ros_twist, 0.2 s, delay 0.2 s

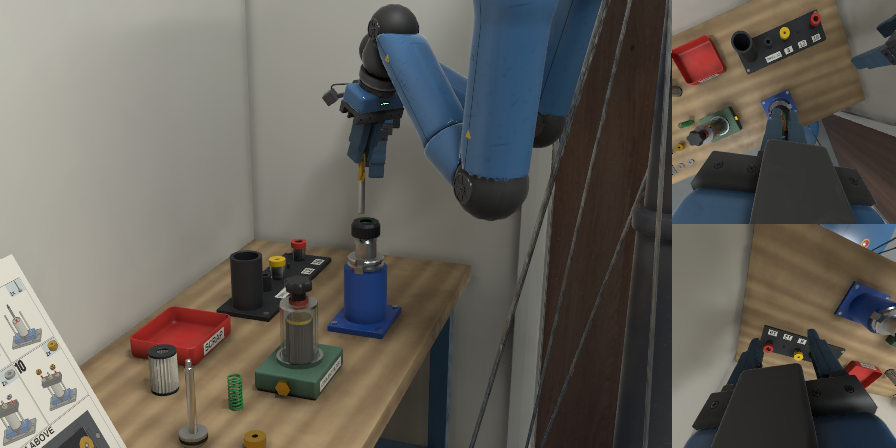R 467 -195 226, 6 0 -100, -61 80 -3, 65. L 390 12 306, 33 -16 -93, -43 -90 0, 11. Camera -238 1269 645, 45 -84 -31, -88 -47 -1

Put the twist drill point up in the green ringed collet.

right_twist: {linear: {x: 0.000, y: 0.000, z: 0.000}, angular: {x: 0.00, y: 0.00, z: 0.00}}
right_gripper: {position: 0.065}
left_twist: {linear: {x: -0.003, y: 0.002, z: -0.003}, angular: {x: 0.00, y: 0.00, z: 0.00}}
left_gripper: {position: 0.000}
